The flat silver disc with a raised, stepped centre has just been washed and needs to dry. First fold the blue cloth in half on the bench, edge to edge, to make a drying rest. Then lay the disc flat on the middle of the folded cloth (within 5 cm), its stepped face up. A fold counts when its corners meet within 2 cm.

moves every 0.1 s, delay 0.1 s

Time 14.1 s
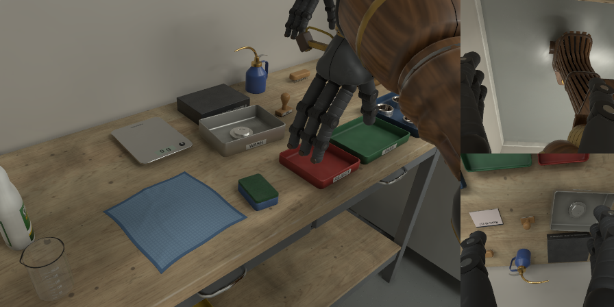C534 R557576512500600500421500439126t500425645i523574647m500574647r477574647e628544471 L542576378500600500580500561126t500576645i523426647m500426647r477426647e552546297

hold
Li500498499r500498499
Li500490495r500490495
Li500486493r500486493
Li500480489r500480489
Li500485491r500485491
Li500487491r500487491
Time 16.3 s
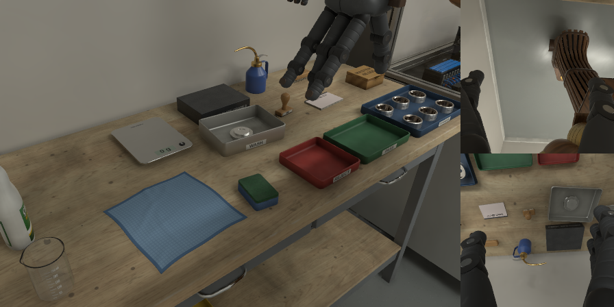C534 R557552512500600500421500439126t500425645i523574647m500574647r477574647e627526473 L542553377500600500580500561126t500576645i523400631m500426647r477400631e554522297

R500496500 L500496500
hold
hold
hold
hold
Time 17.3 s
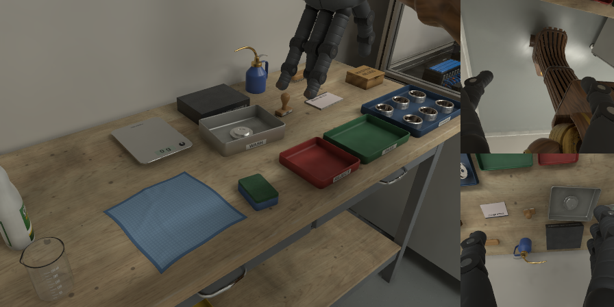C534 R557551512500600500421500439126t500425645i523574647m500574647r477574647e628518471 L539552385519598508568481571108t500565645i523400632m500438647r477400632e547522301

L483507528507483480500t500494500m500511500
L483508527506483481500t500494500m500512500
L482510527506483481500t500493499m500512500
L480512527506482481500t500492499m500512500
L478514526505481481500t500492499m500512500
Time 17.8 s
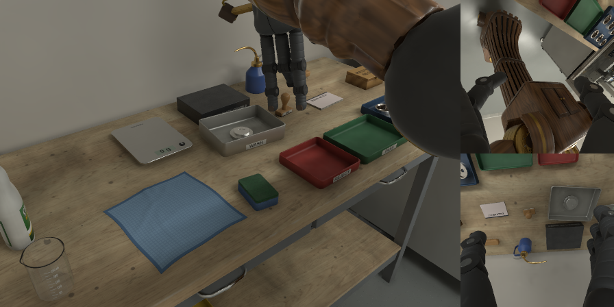C534 R557551512500600500421500439126t500425645i523574647m500574647r477574647e628518471 L530557401549582530529453583082t500555645i523400632m500456647r477400632e538527308

L479515526506481481500t500491500m500512500
L482515528507482482500t500491500m500512500
L482516527507482482500t500490500m500512500
L481516525507482482500t500491500m500507500
L481516525507482482500t500490500m500505500
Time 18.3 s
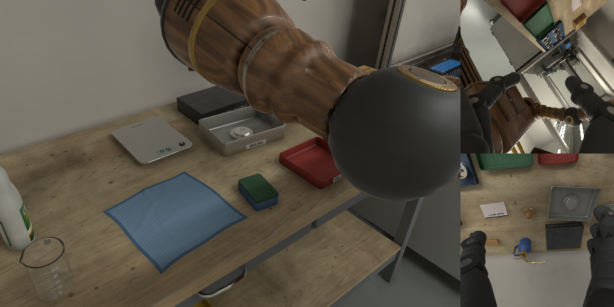C534 R557551512500600500421500439126t500425645i523574647m500574647r477574647e628518471 L520565415559559554485442580056t500545645i523400632m500471647r477400632e532539312

L481516526507481482500t500488500m500504500
L482515526508481482500t500488500
L483514526508481482500t500488500e498531500
L481515524507481482500t500499499m500504499e499525500
L481515521507481483500t500496499i500499499m500509498r500499499e501526499
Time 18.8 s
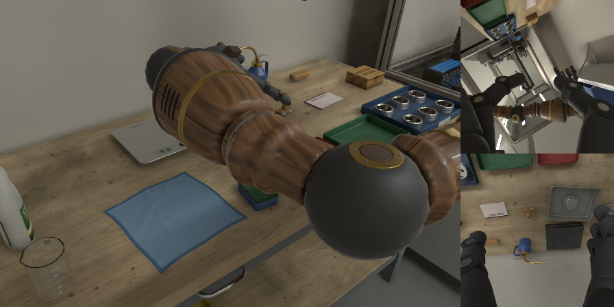C534 R557551512500600500421500439126t500425645i523574647m500574647r477574647e628518471 L508574431549527583435448555033t500529645i523400632m500478647r477400632e529555312

L482511521508481483500t500498500i500497497m500501500r500497497
L484508521508481483500t500495500i500498498m500504499r500498498
L484508519508481483500t500498500i500496497m500495501r500496497
L483509516508481483500t500497501i500497498r500497498
L483508514507481482500t500498500i500496496r500496496
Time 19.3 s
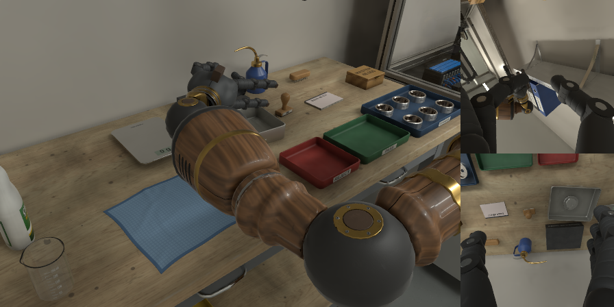C534 R557551512500600500421500439126t500425645i523574647m500574647r477574647e628519471 L498580442521501598407470520027t500526645i523400632m500481646r477400632e530572312

L484507513507481482500i500498498r500498498
L484506512507481482500t500499500
L484505510507482481500i500496497r500496497
L485507508506482480500
L486509507505482480500i500498498r500498498
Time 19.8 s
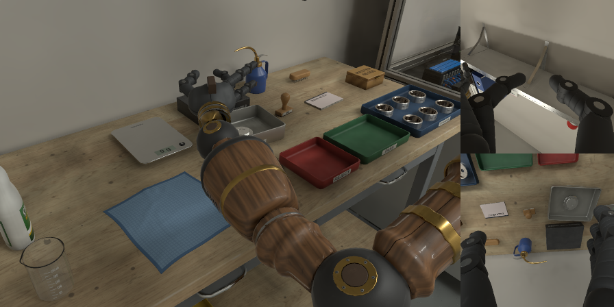C534 R557551512500600500421500439126t500425645i523574647m500574647r477574647e628519471 L488583448487488598401501487028t500524645i523399631m500478646r477399631e535590314

L486507505505483480500
L485504503505483480500
L487505502505483480500
L489508502505484479500
L489509502504485478500
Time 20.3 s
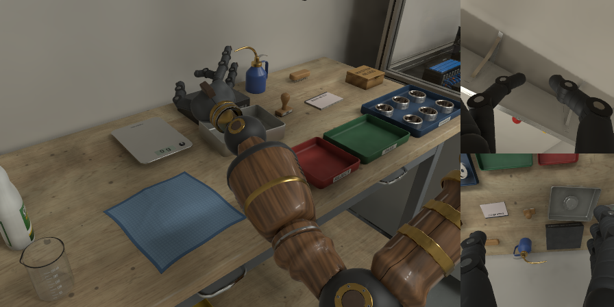C534 R557551512500600500421500439126t500425645i523574647m500574647r477574647e628519471 L479588450449493585422544457028t500524645i523397629m500478646r477397629e541606321

L488510501503485478500
L488511501503485478500
L488512501503485477500
L489512501503486477500
L490513502503486477500
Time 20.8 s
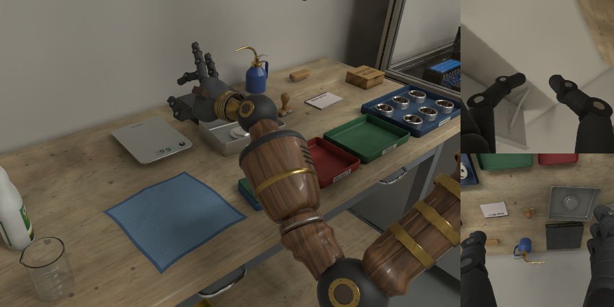C534 R557551512500600500421500439126t500425645i523574647m500574647r477574647e628519471 L472594451429512570457571444028t500524645i523397629m500478646r477397629e545620337

L488513502502486477500
L487513502502486476500
R501498498 L490512501502487476500
R501497499 L492512504501487477500
R501500502 L488513507500486477500
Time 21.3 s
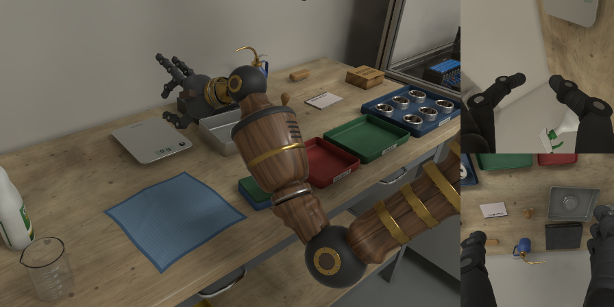C534 R557550511500600500421500439126t500425645i523574647m500574647r477574647e628519471 L465603451426546550513582444028t500524645i523397629m500478646r477397629e544623358

R501501503 L484513508500486477500
R501500502 L487511507500486477500
L492508505499486478500
R501499497 L492507501499485478500
R500500498 L489508498498484478500
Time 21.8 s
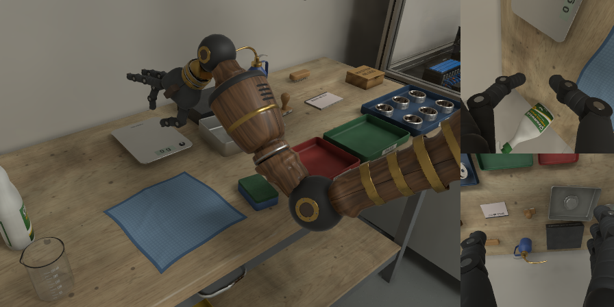C534 R557551512500600500420500439126t500425645i523574647m500574647r477574647e628520472 L460610455441573533556567452028t500524645i523397629m500478646r477397629e540615381

R499499500 L491508499497484478500
L496505500496484479500
L500502499495484479500
L504500498495484479500
L509497496494484479500
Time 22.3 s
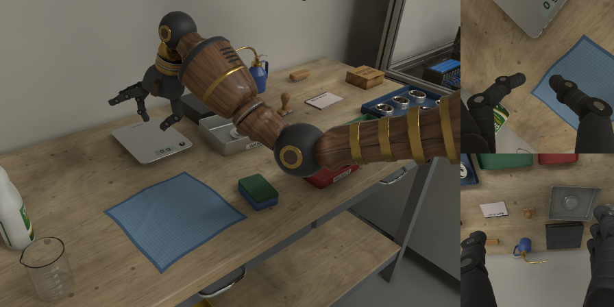C534 R557551512500600500421500439126t500425645i523574647m500574647r477574647e627521472 L457614454473596512592529475028t500524645i523397629m500478646r477397629e533598397

L512496495493485480500
R500500499 L512495496494488483500
L512494498495491488500
L508496498497495494500
L503498498499499498500
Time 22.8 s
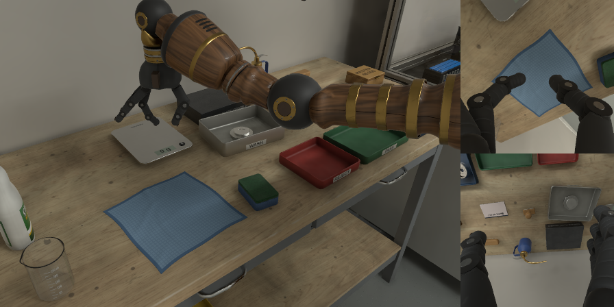C534 R557551512500600500421500439126t500425645i523574647m500574647r477574647e627520472 L464612452502600498600498496028t500524645i523397629m500478646r477397629e530578406

hold
hold
hold
hold
L502511501
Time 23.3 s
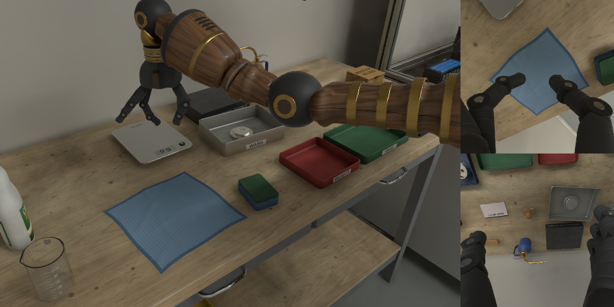C534 R557551512500600500421500439126t500425645i523574647m500574647r477574647e628519471 L464612451503600498600497496028t500524645i523397629m500478646r477397629e530577406

L504523501501500501500
L506531501
L507535501501500502500
L507537502
L507536502501500501500
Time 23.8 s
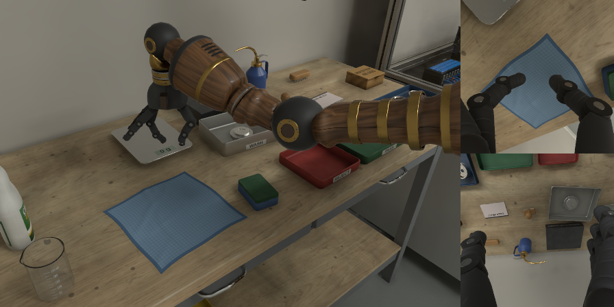C534 R557551512500600500420500439126t500425645i523574647m500574647r477574647e628519471 L467627452501600499600499496028t500524645i523397629m500478646r477397629e532588404

R501499500 L506530502
L505523502501500501500
L503512501
R500499499 L501503499
L500499500
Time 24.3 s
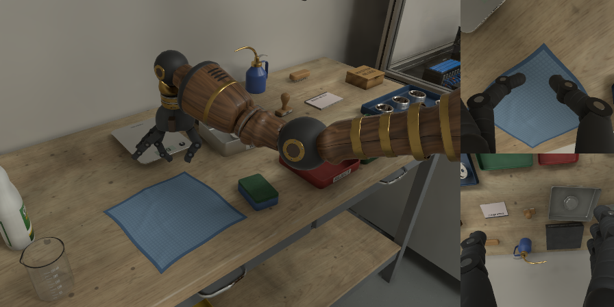C534 R557551512500600500421500439126t500425645i523574647m500574647r477574647e628520472 L469640453500600500600500496028t500524645i523397629m500478646r477397629e536597402

hold
hold
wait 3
L501498500
hold
hold
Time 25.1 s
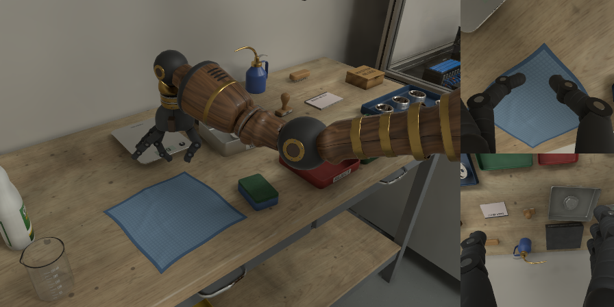C534 R557551512500600500421500439126t500425645i523574647m500574647r477574647e628519471 L469639453500600500600500496028t500524645i523397629m500478646r477397629e535597401

hold
R500500500 L502509500500499500500
L505518500500498500500
L505520500500498500500
L503517500
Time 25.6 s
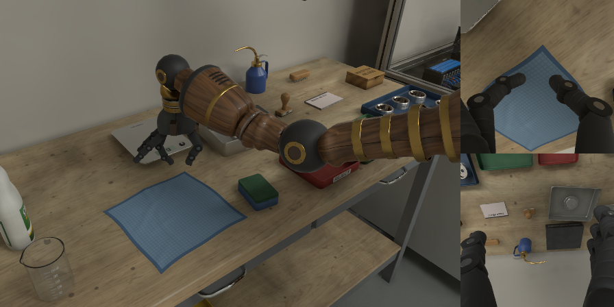C534 R557551512500600500421500439126t500425645i523574647m500574647r477574647e628519472 L470643453500600500600500497028t500524645i523397629m500478646r477397629e536599401

L502514499
L502511499
L501509500
L500509500
L500505500
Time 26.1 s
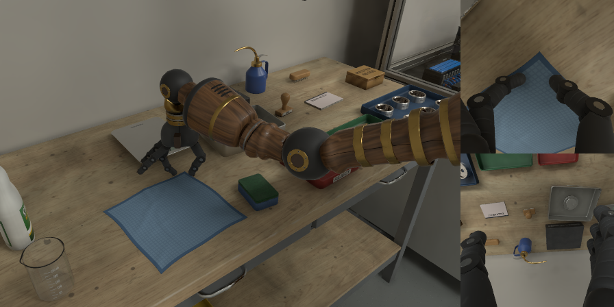C534 R557551512500600500421500439126t500425645i523574647m500574647r477574647e628520472 L471651453500600500600500498028t500524645i523397629m500478646r477397629e538602400

hold
hold
L500500499t500496500m500504500
Lt500495500m500505500
Lt500495500
L500500500t500495500m500505500
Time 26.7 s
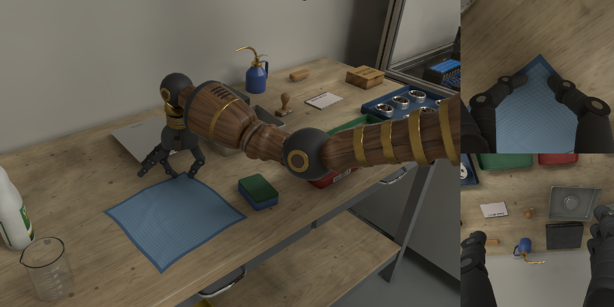C534 R557551512500600500421500439126t500425645i523574647m500574647r477574647e628520472 L471653453500600500600500498022t500521645i523397629m500481647r477397629e538602400

Lt500495500m500505500
Lt500495500m500505500
Lt500495500m500505500
Lt500495500m500505500
Lt500495500m500505500
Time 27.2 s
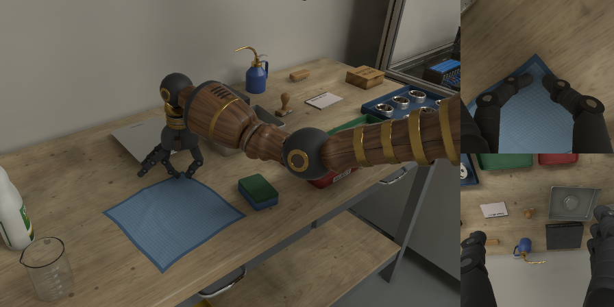C534 R557551512500600500421500439126t500425645i523574647m500574647r477574647e628520472 L471653453500600500600500498009t500515645i523397629m500488647r477397629e538602400

Lt500495500m500505500
Lt500495500m500505500
Lt500495500m500505500
Lt500495500m500505500
Lt500495500m500506500
Lt500494499m500506499
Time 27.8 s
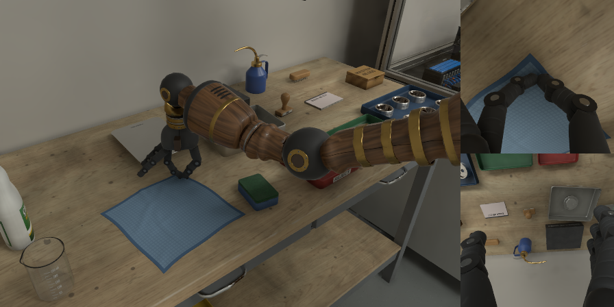C534 R557551512500600500421500439126t500425645i523574647m500574647r477574647e628520472 L471653454500600500600500498000t500508645i523397629m500494647r477397629e538602400

Lt500497499m500505498
Lt500492496i500503503m500513494r500503503
L500496499500497500500t500488494i500506505m500519490r500506505
L498488498500493500500t500487493i500506505m500521489r500506505
L496482496500489500500t500487494i500506505r500506505
L494481495500487500500i500506505r500506505
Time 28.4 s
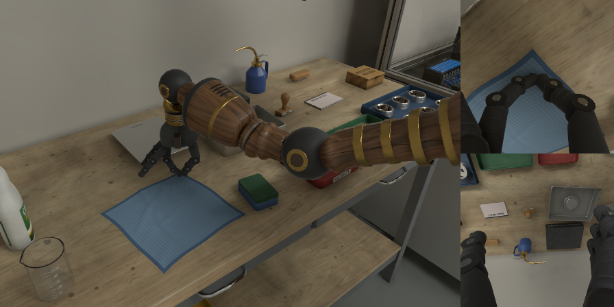C534 R557551512500600500421500439126t500425645i523574647m500574647r477574647e628520472 L470649453500600500600500505000t500506645i523402633m500495648r477402633e538602400

L492482494500486500500i500506505r500506505
L490484493500484500500t500499500i500504502m500501499r500503502
L488487491500483500500i500497497r500497497
L487488490500483500500i500493494r500493494
L486490488500483500500t500498499m500504498
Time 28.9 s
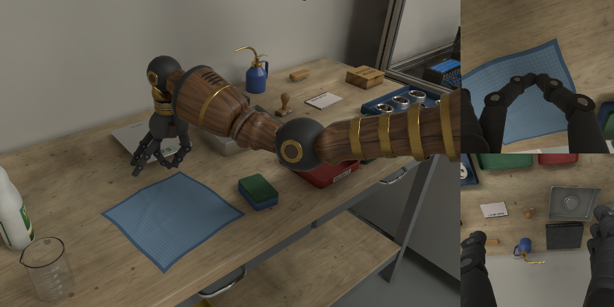C534 R557551512500600500421500439126t500425645i523574647m500574647r477574647e628520472 L465641449500600500594500535000t500507646i523407636m500493648r477406636e534596399

L484491487500482500500i500495496r500495496
L482494486500482500500i500496497m500505498r500497497
L481497486500483500500
L481500485500483500500
L480503485500483501500t500497499
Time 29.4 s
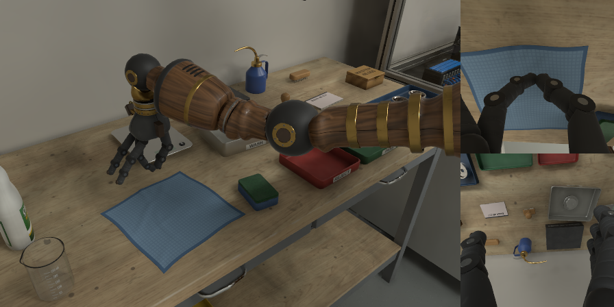C534 R557551512500600500421500439126t500425645i523574647m500574647r477574647e628520472 L455638442500600500577500564000t500507646i523399630m500493648r477400631e529587398

L481506485501484501500
L482507484501486503500
L486506488501489504500
L494504495t500498499r500499500
hold
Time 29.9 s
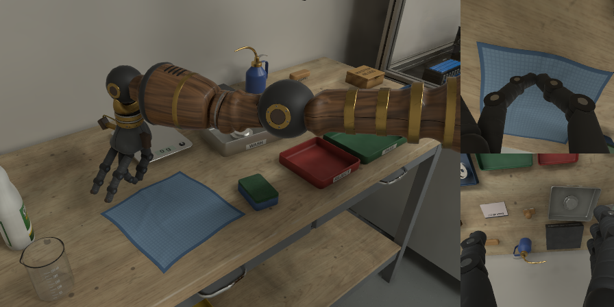C534 R557551512500600500421500439126t500425645i523574647m500574647r477574647e628520472 L446641434497600501559501581000t500507646i523399630m500493648r477400630e525577397

L500499500r500500501
hold
Lr500501500
Li500501501
hold
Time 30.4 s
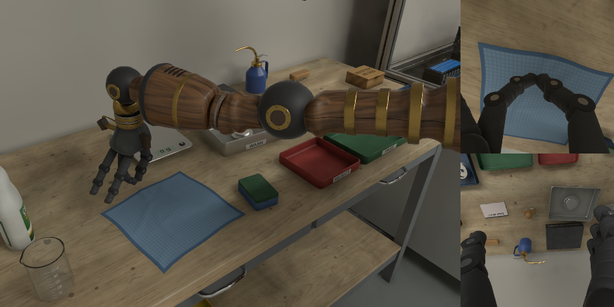C534 R557551512500600500421500439126t500425645i523574647m500574647r477574647e628520472 L446641434497600501558501581000t500507645i523399630m500493648r477401632e525577396

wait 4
Lt500498499
Lm500504498
hold
hold
Lm500505498
Lt500498498i500501501m500505497r500496497
Lr500497497
Lt500497498m500506497
Li500501501m500507497r500498498
L506501505500507500500t500500499m500503498r500496497
L514502512500517499500t500509500i500499499m500494499
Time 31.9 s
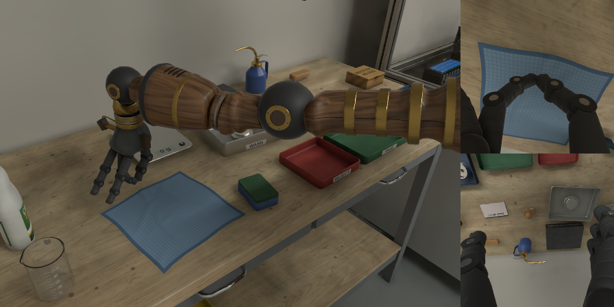C534 R557551512500600500421500439126t500425645i523574647m500574647r477574647e628520472 L446641434497600501558501581000t500507645i523401632m500493647r477404635e525577396

L519504517499523499500t500516500i500497497m500485500
L520503518499526500500t500517500m500484500r500496496
L521504518499526499500t500512500i500496496r500496496
L521504518499526499500t500506500
L521503518500526499500i500497498m500498500r500498498
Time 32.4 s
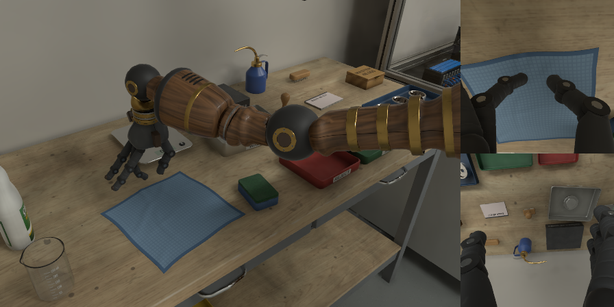C534 R557551512500600500421500439126t500425645i523574647m500574647r477574647e628520472 L455643443498600501586501550026t500522645i523401632m500479647r477401632e530589398

L521504518500526499500
L518506516499524499500t500499500i500496497m500501500
L513508512499519499500i500498498
L509510508500512499500r500495496
L506511504
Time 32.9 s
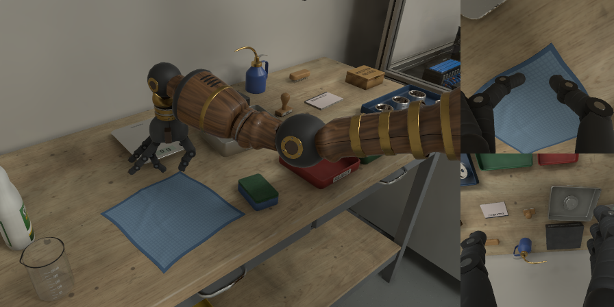C534 R557551512500600500421500439126t500425645i523574647m500574647r477574647e628520472 L465646452500600500600500507029t500524645i523398629m500478647r477402634e535595401

L504512502500500500500i500498498r500496496
L502513502i500497497r500497497
L501509501r500497497
L500503500r500497498
hold
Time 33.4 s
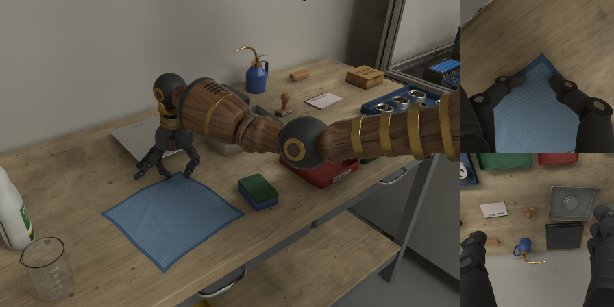C534 R557551512500600500421500439126t500425645i523574647m500574647r477574647e628520472 L467653453500600500600500503028t500524645i523400631m500478646r477401632e536597402

Lr500497497
hold
Lr500499499
Lm500499500
L500501500
L500502500t500501501
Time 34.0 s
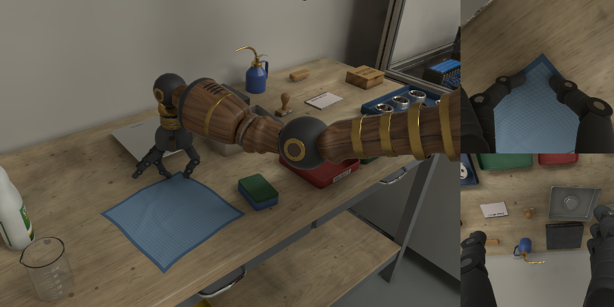C534 R557551512500600500421500439126t500425645i523574647m500574647r477574647e628520472 L467653453500600500600500503028t500524645i523400631m500478646r477397629e536597402

hold
Lm500499501
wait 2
Lt500495500i500498498m500505500
hold
Lt500494500m500505500
Lt500495500i500497497m500505500
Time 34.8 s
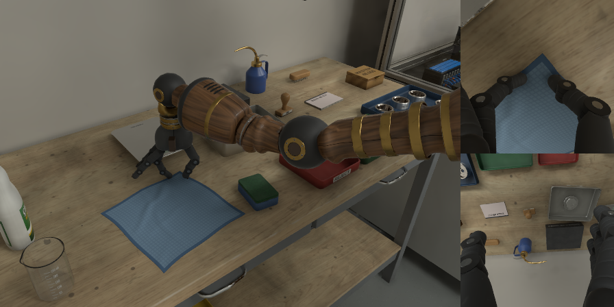C534 R557551512500600500421500439126t500425645i523574647m500574647r477574647e628520472 L467653453500600500600500503023t500521645i523400632m500481647r477397629e536597402

Lt500495500m500505500
Lt500495500m500505500
Lt500495500m500505500
Lt500495500m500505500
Lt500495500m500505500
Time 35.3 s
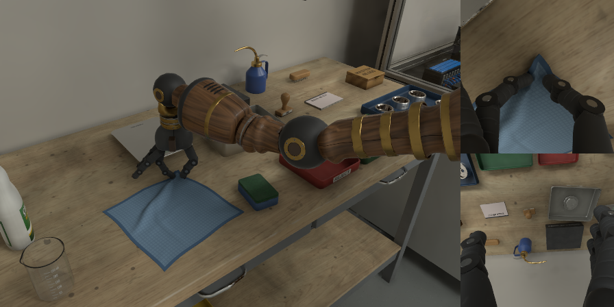C534 R557551512500600500421500439126t500425645i523574647m500574647r477574647e628520472 L467653453500600500600500503010t500515645i523401632m500487647r477397629e536597402

Lt500495500m500505500
Lt500495500m500505500
Lt500496500m500505500
Lt500496500m500505500
Lt500495500m500506500
Lt500495500
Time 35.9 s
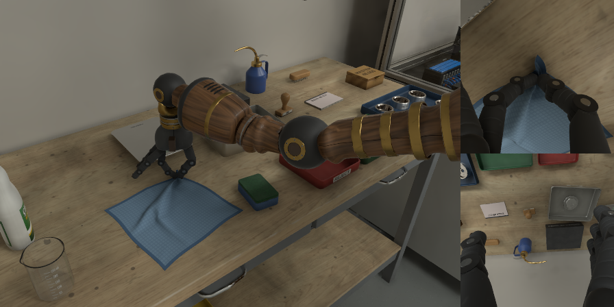C534 R557551512500600500421500439126t500425645i523574647m500574647r477574647e628520472 L467653453500600500600500503000t500508645i523401632m500495647r477397629e536597402

Lt500494500
Lt500497499m500506498
Lt500492496i500498498m500513494r500503503
Lt500488494i500502501m500520490r500506505
Lt500486493i500505504m500521489r500506505
Li500505504r500506505
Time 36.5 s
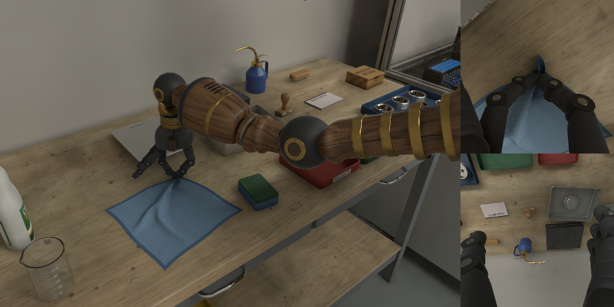C534 R557551512500600500421500439126t500425645i523574647m500574647r477574647e628520472 L467653453500600500600500503000t500507646i523403634m500495648r477400631e536597402

Li500504503r500506505
Li500503502r500507505
Lr500507505
hold
L500501499500499500500i500502501r500505503
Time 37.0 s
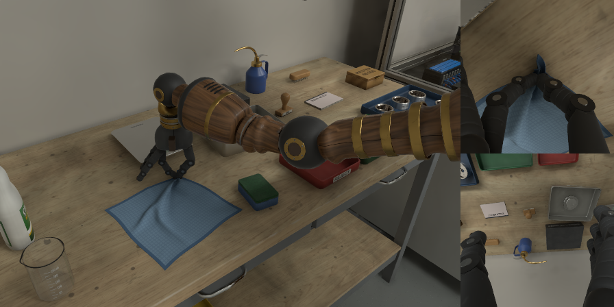C534 R557551512500600500421500439126t500425645i523574647m500574647r477574647e628520472 L467653453500600500600500503000t500507646i523410640m500495648r477409639e536597402

L499493498500495500500i500502501r500503502
L497485497500491500500i500503502
L495480496500489500500i500504502r500502501
L494481494500487500500r500501500
L492483492500484500500i500502501r500501500
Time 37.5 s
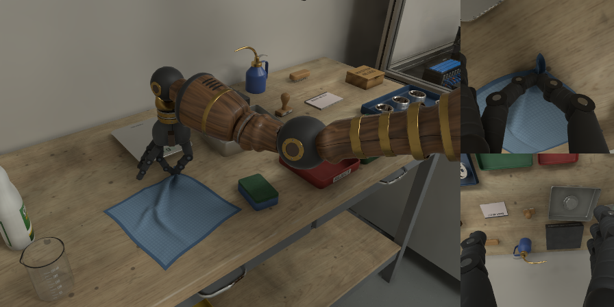C534 R557551512500600500421500439126t500425645i523574647m500574647r477574647e628520472 L466648452500600500599500515000t500507646i523414641m500495648r477414642e535596401

L490485491500483500500t500487494i500503501r500502501
L488488490500483500500r500504502
L486490489500482500500i500503501r500504502
L485491488500482500500t500499499i500496498m500501498r500498499
L483492486500482500500i500488493r500489493
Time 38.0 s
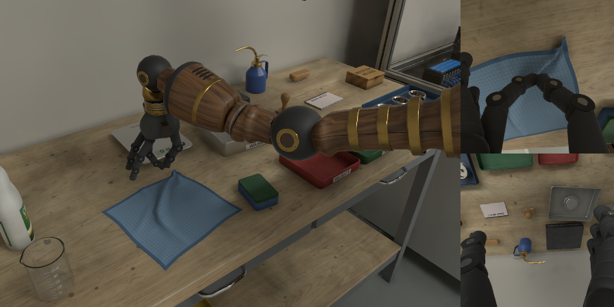C534 R557551512500600500421500439126t500425645i523574647m500574647r477574647e628520472 L460640447500600500589500546000t500507646i523419644m500495648r477418643e531590400

L482495485500482500500i500485491r500485491
L481498484500483501500t500496498i500488492m500507497
L481503482501483502500t500495498i500495496m500508497r500495496
L481506482502483504500i500500499r500500499
L482508483503484505500t500496498i500503502m500507497r500501501
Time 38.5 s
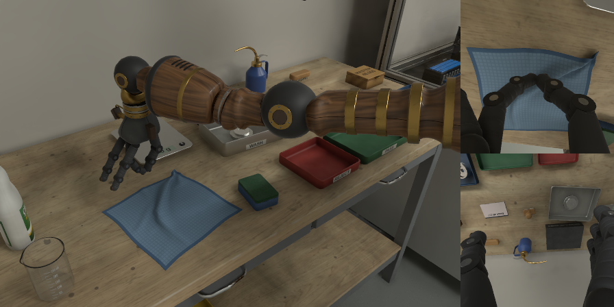C534 R557551512500600500421500439126t500425645i523574647m500574647r477574647e628520472 L450639439499600500568500573000t500507645i523404635m500493647r477404635e526578399

L485507486503488504500t500497498r500502502
L492504492501494502500m500506497
L498500498500498501500m500507497r500501500
Li500502501r500499499
Li500502501m500506497r500500499
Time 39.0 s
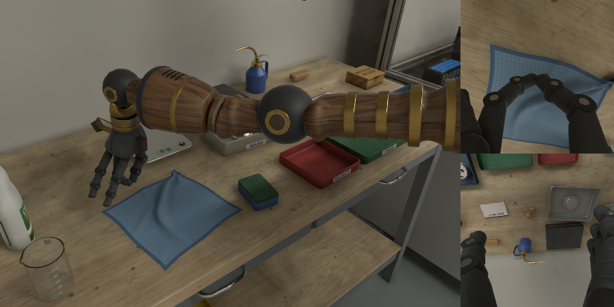C534 R557551512500600500421500439126t500425645i523574647m500574647r477574647e628520472 L443642433493600503554501584000t500507645i523407636m500494647r477406637e525579395

L502500502500503500500t500498499i500501501m500505498r500501501
L508501507499511499500t500504500i500497498m500498499r500499499
L514502511499518499500t500514500i500492494m500487500r500494495
L516502513499522499500t500518500i500490492m500482500r500491493
L517502514499523499500
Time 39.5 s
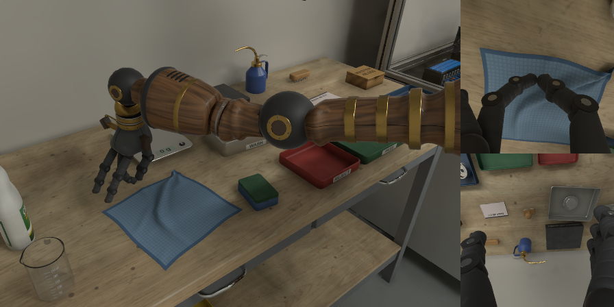C534 R557551512500600500421500439126t500425645i523574647m500574647r477574647e628520472 L447642436495600503566502575002t500511645i523406636m500491647r477405635e526583395

L517502514499523499500m500491500
L517503514498523499500
L517502514498523499500m500499500
L517502514499523499500
L517502513499523499500m500501500
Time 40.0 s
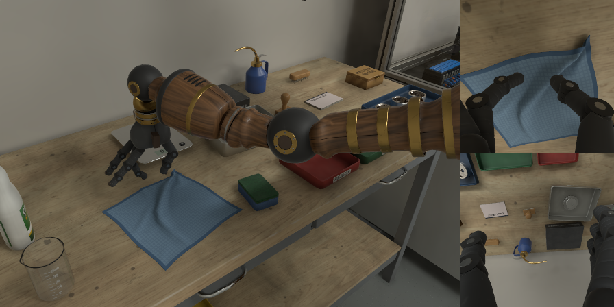C534 R557551512500600500421500439126t500425645i523574647m500574647r477574647e628520472 L456644444497600502592502539032t500526645i523398629m500476647r477397629e530591397

L517502513498522498500t500499500
L516502513498521498500
L512501511499517499500
L507501506500509500500
hold
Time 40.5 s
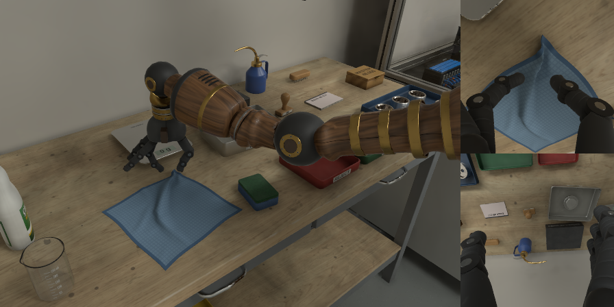C534 R557551512500600500421500439126t500425645i523574647m500574647r477574647e628520472 L464645450500600500600500502031t500525645i523398629m500476647r477397629e534594401

hold
hold
hold
L502506502500501500500t500499500m500501500
L503512503500502500500
